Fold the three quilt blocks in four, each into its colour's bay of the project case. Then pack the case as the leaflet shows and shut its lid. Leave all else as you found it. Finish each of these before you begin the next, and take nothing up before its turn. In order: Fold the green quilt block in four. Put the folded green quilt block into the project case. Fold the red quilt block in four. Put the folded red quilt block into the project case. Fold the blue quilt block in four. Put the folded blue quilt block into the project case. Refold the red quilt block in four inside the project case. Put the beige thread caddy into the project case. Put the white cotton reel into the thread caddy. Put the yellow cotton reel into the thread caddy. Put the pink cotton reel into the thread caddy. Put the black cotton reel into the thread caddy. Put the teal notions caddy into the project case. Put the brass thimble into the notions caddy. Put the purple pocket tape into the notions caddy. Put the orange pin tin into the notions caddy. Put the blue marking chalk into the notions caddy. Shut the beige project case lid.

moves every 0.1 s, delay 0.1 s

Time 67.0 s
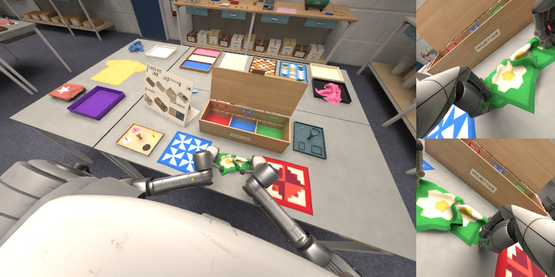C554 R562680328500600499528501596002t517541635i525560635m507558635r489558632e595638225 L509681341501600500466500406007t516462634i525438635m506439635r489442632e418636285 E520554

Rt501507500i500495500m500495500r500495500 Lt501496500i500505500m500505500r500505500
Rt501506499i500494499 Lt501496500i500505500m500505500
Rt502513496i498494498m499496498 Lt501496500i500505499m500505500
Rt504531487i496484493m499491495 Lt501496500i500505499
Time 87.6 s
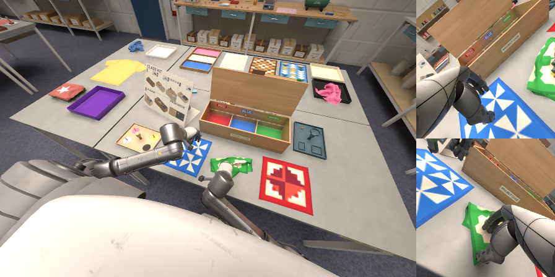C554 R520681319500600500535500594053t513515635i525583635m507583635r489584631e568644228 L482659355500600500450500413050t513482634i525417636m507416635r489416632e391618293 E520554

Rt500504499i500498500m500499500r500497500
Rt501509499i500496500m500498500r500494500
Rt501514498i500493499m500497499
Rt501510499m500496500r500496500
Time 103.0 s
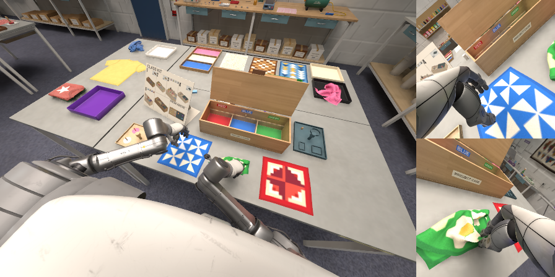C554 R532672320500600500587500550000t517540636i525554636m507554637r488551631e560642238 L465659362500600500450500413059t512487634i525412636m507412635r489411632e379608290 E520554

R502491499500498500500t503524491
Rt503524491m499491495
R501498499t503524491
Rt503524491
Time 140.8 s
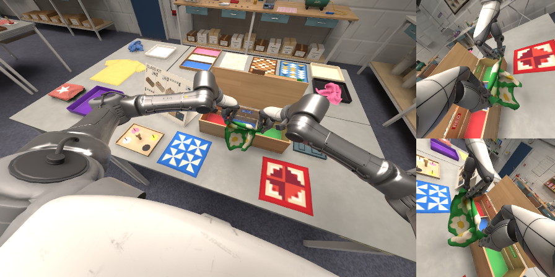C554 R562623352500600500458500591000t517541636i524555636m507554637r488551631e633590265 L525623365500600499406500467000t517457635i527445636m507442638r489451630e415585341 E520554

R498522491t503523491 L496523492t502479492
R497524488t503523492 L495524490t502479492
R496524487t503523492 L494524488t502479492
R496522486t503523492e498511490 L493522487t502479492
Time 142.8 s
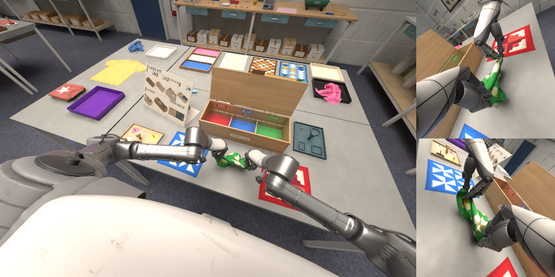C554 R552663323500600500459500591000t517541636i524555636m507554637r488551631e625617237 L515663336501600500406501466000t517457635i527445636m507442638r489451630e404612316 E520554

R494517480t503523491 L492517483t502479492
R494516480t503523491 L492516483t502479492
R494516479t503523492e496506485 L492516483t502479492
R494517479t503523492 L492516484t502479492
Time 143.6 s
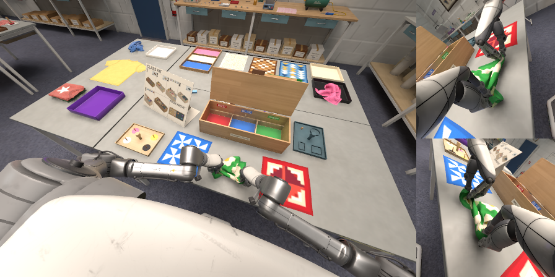C554 R546676308500600500459500591000t517541636i524555636m507554637r488551631e620623223 L510676323501600500406500466000t517457635i527445636m507442638r489451630e399619303 E520554

Rt503523491 L498502499t502479492
R501501498t503523491 Lt502479492
Rt503523492 Lt502479492
Rt503523492 Lt502481493i496511496m499510495r500498500
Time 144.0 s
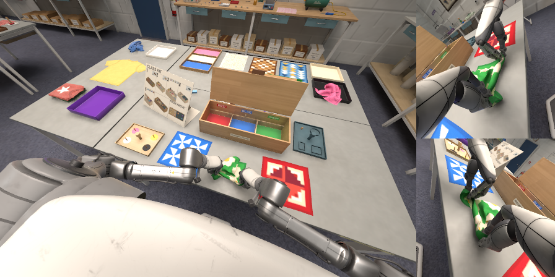C554 R546677307500600500459500591000t517541636i524555636m507554637r488551631e619624222 L510677322501600500406500466000t517457635i527445636m507442638r489451630e399620301 E520554

Rt503523492 Lt500494497i498500499m500500497r500490501
Rt503523492 Lt498512499i500485501m500488498r500481502
Rt503523491 Lt497520499i500479500m499482498r500471502
Rt503523491 Lt497521500i499479499m499483498r500480500
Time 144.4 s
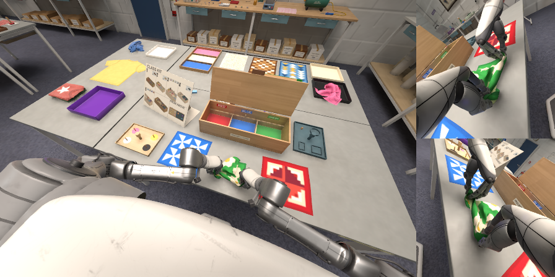C554 R546677307500600500459500591000t517541636i524554636m507555637r488551631e619624222 L509677322500600500406500466010t517461634i526437636m507435636r489436632e399620302 E520554

Rt503523492 Lt498511500i499489499
Rt503524492 Lm500496500
Rt503524492
Rt503524492
Rt503523491 Lm500501500
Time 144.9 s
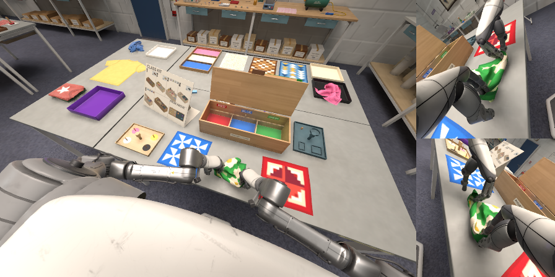C554 R546677307500600500458500591000t517540636i524554636m507554637r488551631e619624222 L509677322500600500406500466040t514477634i525421636m507421636r489421631e399620301 E520554

Rt503523491
Rt503523491
Rt503524492
Rt503524492
Rt503524492
Rt503523491
Rt503523491
Rt503523491
Rt503524492
Rt503524492
Rt503524492
Rt503524491
Rt503523491
Rt503523491
Rt503523492
Rt503524492
Rt503524492
Rt503524492 L498495500500501500500t500503500i500497500m500497500r500497500
Rt503523491 L494488503500502500500t499506500i500493500m500493500r500493500
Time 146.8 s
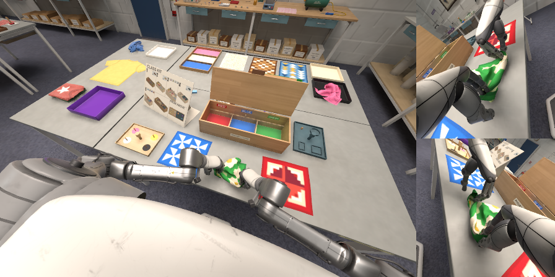C554 R546677307500600500458500591000t517541636i525554636m507555637r488551631e619624222 L509677322500600500406500466040t514477634i525421636m507421635r489421631e399620301 E520554

Rt503523491 L491481505500504500500t499509500i500491500m500490500r500491500
Rt503523491 L490477506500505500500m500493500
Rt503524492 L492477506500507500500
Rt503524492 L497481505499510500500
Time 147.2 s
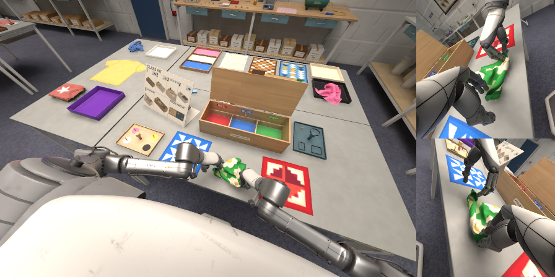C554 R546677307500600500458500591000t517540636i524554636m507554637r488551631e619624222 L506670324500600500404500471057t513485634i525413636m507412636r489412631e395613306 E520554

Rt503524492 L501485507499513500500e501471532
Rt503524491 L506487511500515500500
Rt503523491 L509488516500516500500
Rt503523491 L512489521499517500500
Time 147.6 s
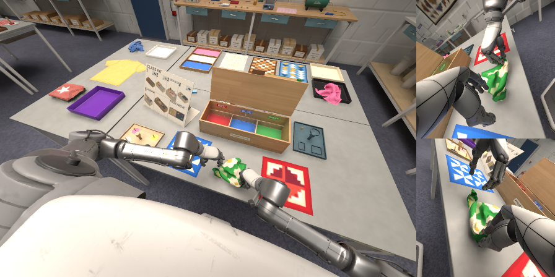C554 R546677307500600500458500591000t517541636i525554636m507555637r488551631e620624222 L506663328500600500401500489059t512487634i525412636m507411636r489411631e395602318 E520554

Rt503524492 L515491526499517500500
Rt503524492 L517493529500517500500
Rt503524492 L517495529500515500500
Rt503524491 L515496525500512500500
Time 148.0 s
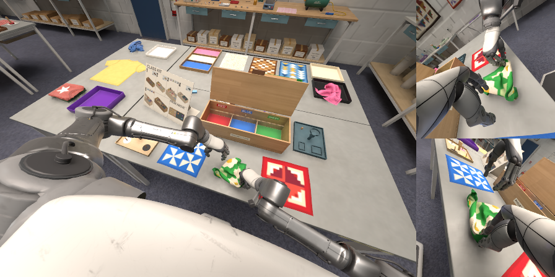C554 R546677306500600500458500591000t517540636i525554636m507555637r488551631e619624222 L512660338500600500401500514059t512487634i525412636m507411636r489411631e403588334 E520554

Rt503523491 L511497516500508500500
Rt503523491 L505497506
Rt503523492
Rt503524492
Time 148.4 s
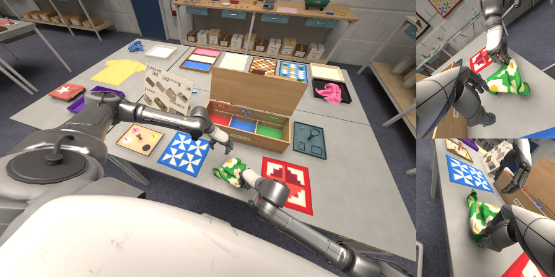C554 R546677306500600500458500591000t517540636i524554636m507554637r488551631e619624221 L517659346500600500404500526059t512487634i525412636m507411636r489411631e411582341 E520554

Rt503524492
Rt503524492
Rt503524491
Rt503523491
Rt503523491
Rt503523491
Rt503524492
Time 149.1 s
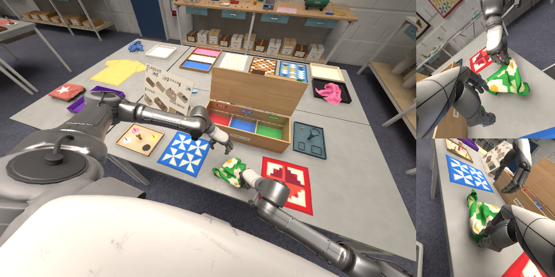C554 R546677306500600500458500591000t517540636i524554636m507554637r488551631e619624222 L517659346500600500403500526059t512487634i525412636m507411636r489411631e411582342 E520554

Rt503524492
Rt503524492
Rt503524492 Lt501497500i500501500m500502500r500501500
Rt503524491 L498500494500499500500t501493500i500505500m500505500r500505500
Rt503523491 L496500489500497500500m500505500
Rt503523491 L494500485500496500500t501495500i500505500m500505500r500505500
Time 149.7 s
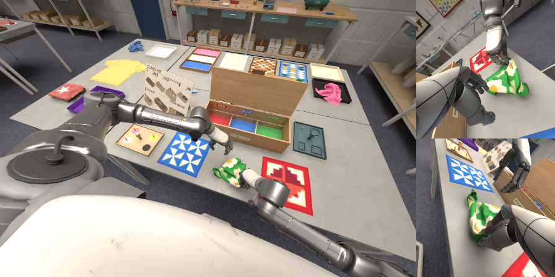C554 R546677306500600500458500591000t517541636i525554636m507555637r488551631e619624221 L516659344500600500403500525051t513482634i525415636m507415636r489414631e410582341 E520554

Rt503524491 L493501482500495500500t501496500i500505500m500505500r500505500
Rt503524492 L493503481500495500500t500492498i499505499m500503499
Rt503524492 L493503481500495500500t500501500i500501500m500501500r500501500
Rt503524492 L494504482500494500500t500499500i500502500m500501500r500501500
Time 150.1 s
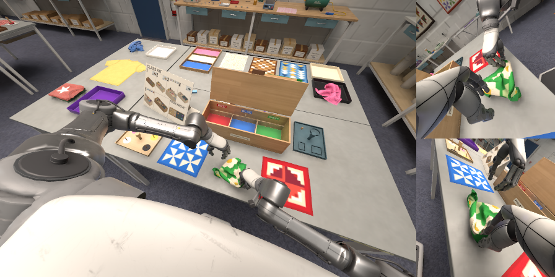C554 R546677306500600500458500591000t517540636i524554636m507554637r488551631e619624222 L513660338500600500402500518038t514475633i524421635m507420635r489420631e405587337 E520554

Rt503524491 L494506482500494500500t500488498i500508499m500505499
Rt503523491 L495506482500495500500t500499500i500501500m500501500
Rt503523491 L495506483500494500500t499504500
Rt503524492 L495508483500493500500
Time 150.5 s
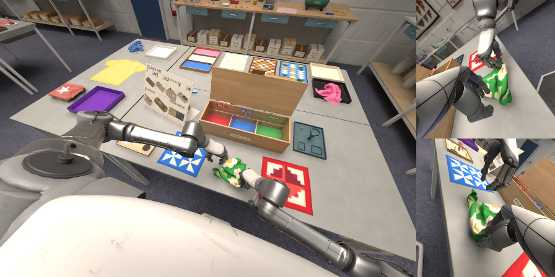C554 R546677306500600500458500591000t517540636i524554636m507554637r488551631e619624222 L511662330500600499400500509032t515472633i525424635m507422635r489420631e401593330 E520554

Rt503524492 L495510483501493500500t499503501
Rt503524492 L497513486501494500500
Rt503524491 L498515491500496500500
Rt503523491 L499517496500498500500
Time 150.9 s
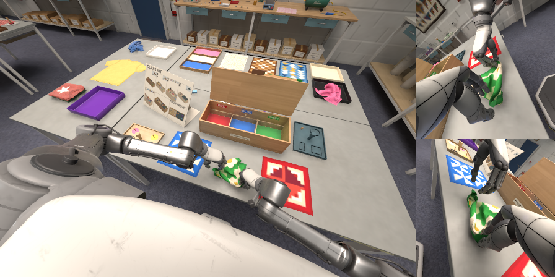C554 R546677306500600500458500591000t517541636i525554636m507555637r488551631e619624222 L509668325500600500400500500040t514477634i525422635m507421635r489420631e398602322 E520554

Rt503523491 L500518499
Rt503524492 L500516499
Rt503524492 L500512499
Rt503524492 L500506498
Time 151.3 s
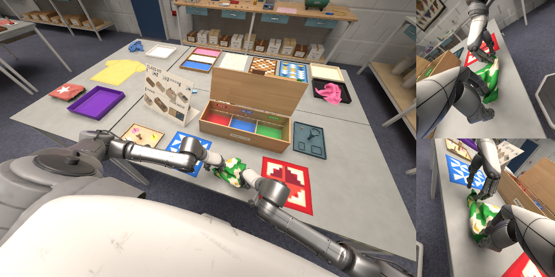C554 R546677306500600500458500591000t517540636i524554636m507554637r488551631e619624222 L509675324500600500400500499039t514477634i525422635m507421635r489420631e399606318 E520554

Rt503524491
Rt503523491
Rt503523491
Rt503524492
Rt503524492
Rt503524492
Rt503524491 Lt500497500i500501500m500501500r500502500
Rt503523491 Lt501494500i500505500m500505500r500505500
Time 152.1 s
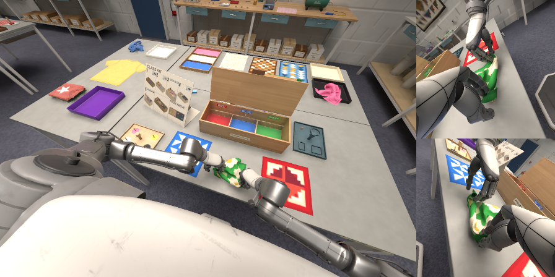C554 R546677306500600500458500591000t517541636i525554636m507555637r488551631e619624222 L509676324500600500400500499039t514477634i525422635m507421635r489420631e399607318 E520554

Rt503523491 Lt501494500r500505500
Rt503524492 Lt501495500i500505500m500505500r500505500
Rt503524492 Lt501495500i500505500m500505500r500505500
Rt503524492 Lt501496500i500505500m500505500r500505500
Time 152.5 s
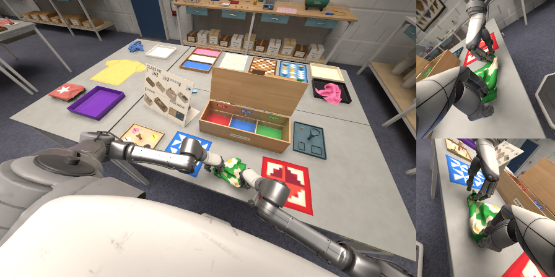C554 R546677306500600500458500591000t517540636i524554636m507554637r488551631e619624222 L509676324500600500400500499026t515470634i525428635m507427635r489427631e399607318 E520554

Rt503524491 Lt501496500i500505500m500505500r500505500
Rt503523491 Lt501496500i500505500m500505500r500505500
Rt503523491 Lt501496500i500505500m500505500r500505500
Rt503524492 Lt501496500i500505500m500505500r500506500
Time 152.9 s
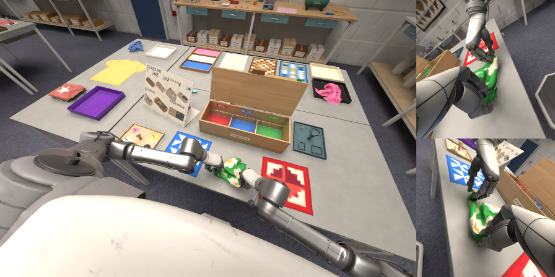C554 R546677306500600500458500591000t517540636i524554636m507554637r488551631e619624222 L509676324500600500400500499014t516465634i525434635m507434635r489433632e399607318 E520554

Rt503524492 Lt501496500i500505500m500505500r500506500
Rt503524492 Lt501496500i500505500m500505500r500506500
Rt503524491 Lt501496500i500506500m500505500r500506500
Rt503523491 Lt501496500i500506500m500505500r500506500
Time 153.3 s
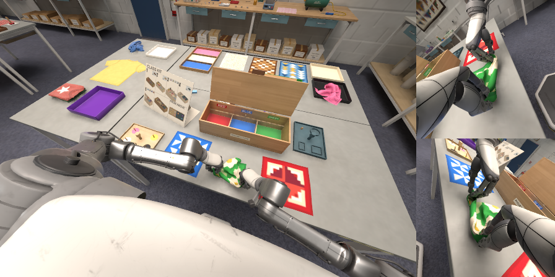C554 R546677306500600500458500591000t517541636i525554636m507555637r488551631e619624222 L509676324500600500400500499003t517460634i525440636m507440636r489441632e399607318 E520554

Rt503523491 Lt501495500i500506499m500506500r500506500
Rt503524491 Lt501495500i500506499m500506500r500505500
Rt503524492 Lt501496499m500504499
Rt503524492 Lt501490497i498507498m499504498
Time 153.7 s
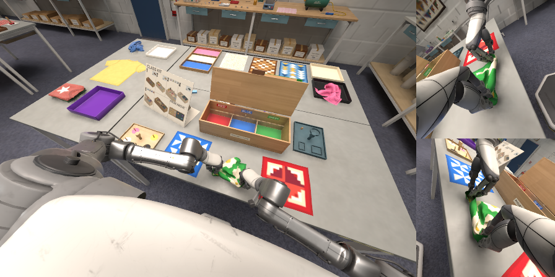C554 R546677306500600500458500591000t517540636i524554636m507554637r488551631e619624222 L509676324500600500400500499000t517459636i526444636m507444637r489448632e399607318 E520554

Rt503524492 Lt502482494i497511496m499506496
Rt503524491 Lt503477492i496513495m499507496
Rt503523491 Lt503477492
Rt503523491 Lt503478492
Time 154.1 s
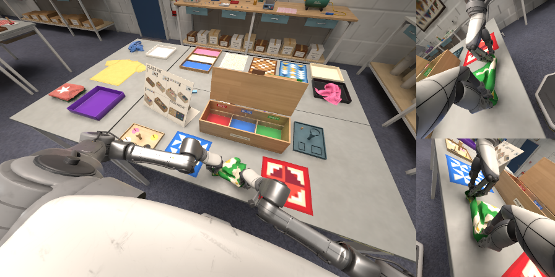C554 R546677306500600500458500591000t517541636i525554636m507554637r488551631e619624222 L509676324500600500400500499000t517459635i526445636m506445636r489449632e399607318 E520554

Rt503524492 Lt503478492
Rt503524492 Lt503478492
Rt503524492 Lt503478492
Rt503524491 Lt503478492
Rt503523491 Lt503478492
Rt503523491 Lt503478492
Rt503524492 Lt503478492
Rt503524492 Lt503478492
Rt503524492 Lt503478492
Rt503524491 Lt503478492
Rt503523491 L500497501t503478492
Rt503523491 L499493502t503478492
Rt503524492 L499489502t503478492
Rt503524492 L500487502t503478492
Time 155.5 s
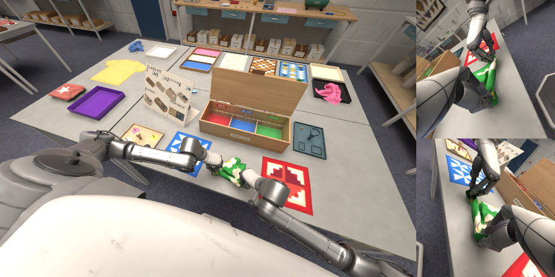C554 R546677306500600500458500591000t517540636i524554636m507554637r488551631e619624222 L509675325500600500400500499000t517459635i526445636m506445636r489449632e399606318 E520554

Rt503524492 L500486502t503478492
Rt503524491 L499486503t503478492
Rt503523491 L499488502t503478492
Rt503523491 L499491501t503478492
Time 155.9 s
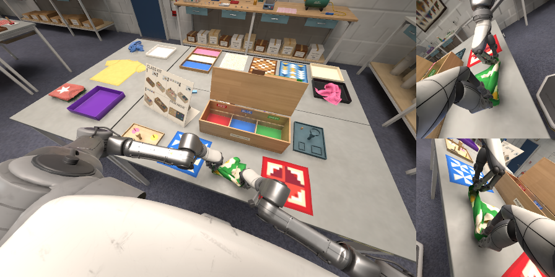C554 R546677306500600500458500591000t517541636i525554636m507554637r488551631e619624222 L509669326500600500400500499000t517459635i526445636m506445636r489449632e398603321 E520554

Rt503524491 L499495500t503478492
Rt503524492 Lt503478492
Rt503524492 Lt503478492
Rt503524492 L500499500t503478492
Rt503523492 Lt503478492
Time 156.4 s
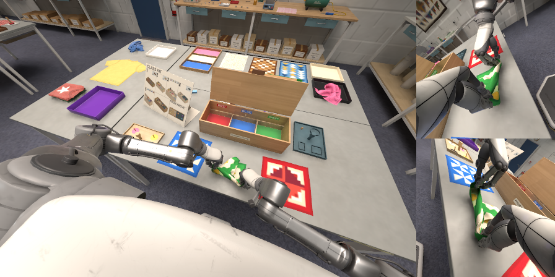C554 R546677306500600500458500591000t517540636i525554636m507554637r488551631e619624222 L509667326500600500400500499000t517459635i526445636m506444636r489449632e398602322 E520554

Rt502515494i499495498m499498497r500506501 Lt503478492
Rt499498498i501511501m500513500r500513501 Lt503478492
Rt498484498i500521501m500520500r500522500 Lt503478492
Rt497481499i500523499m500522500 Lt503478492
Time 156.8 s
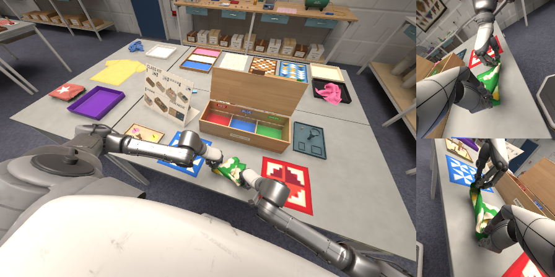C554 R546677306500600500458500591004t517541634i525559637m507562636r488561632e619624222 L509667327500600500400500499000t517459635i526445636m506445636r489449632e398601322 E520554

Rm499513499 Lt503478492
Rt499494500i500506499r500507500 Lt503478492
Rm500501499 Lt503478492
Lt503478492
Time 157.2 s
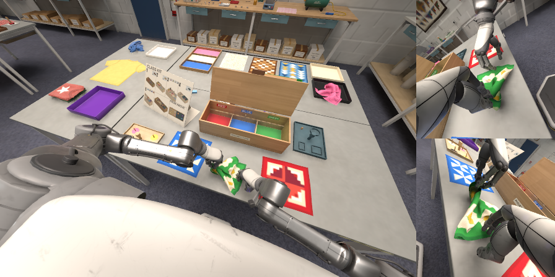C554 R546677306500600500458500591040t514523634i525579635m506579636r488577632e619624222 L509667327500600500400500499000t517459635i526445636m506445636r489449632e398601322 E520554

Lt503478492
Lt503478492
Lt503478492
Lt503478492
Lt503478492
Lt503478492
Lt503478492
Lt503478492
Lt503478492
Lt503478492
Lt503478492
Lt503478492
Lt503478492
Lt503478492
Lt503478492
Lt503478492
Lt503478492
R499500499 Lt503478492
Lt503478492
Lt503478492
Lt503478492
Lt503478492
R501497499 L501496500t503478492
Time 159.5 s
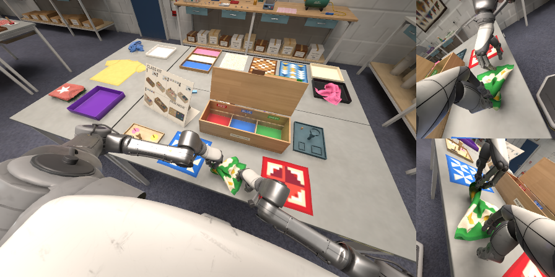C554 R546677306500600500458500591040t514522634i525579635m507579635r488579632e619624222 L509667327500600500400500499000t517459635i526445636m506445636r489449632e398601322 E520554

R502493499 L503490503t503478492
R503488498 L505483507t503478492
R505485498 L507478510t503478492
R507484498 L508474512t503478492
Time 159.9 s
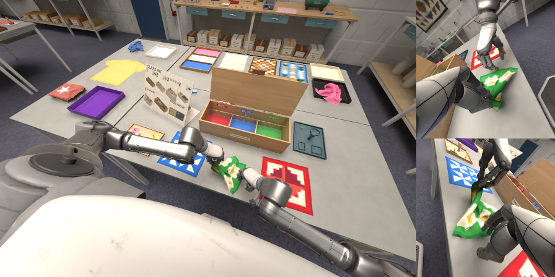C554 R547674306500600500458500591040t514522634i525579635m507579635r488579632e620623222 L510662329500600500400500499000t517459635i526445636m506445636r489449632e399599324 E520554

R507484497 L508472512t503478492
R507485497 L508471511t503478492
R508487498 L508472509500500502500t503478492
R509488499 L508472509500500504500t503478492
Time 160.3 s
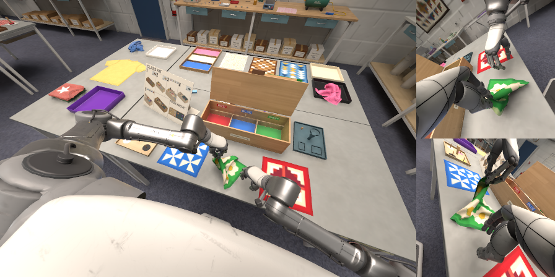C554 R550667305500600500458500591040t514522634i525579635m507579635r488579632e624620222 L514650334499600500400499499000t517459635i526445636m506445636r489449632e401593330 E520554

R511488500 L508471509500500505500t503478492
R511488501 L509471509500500505500t503478492
R511489501 L509472509500500505500t503478492
R512489501 L509472508500500505500t503478492
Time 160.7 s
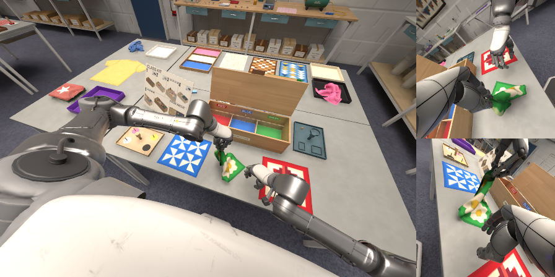C554 R554663306500600500458500591040t514522634i525579635m507579635r488579632e628616222 L517638339492600500400492499000t517458635i526445636m506445636r489449632e407585338 E520554

R513489502 L509471508500500505500t503478492
R514490503 L509471508500500505500t503478492e519473518
R515490504 L508471508500500506500t503478492e519473517
R516490505 L508470508500500506500t503478492
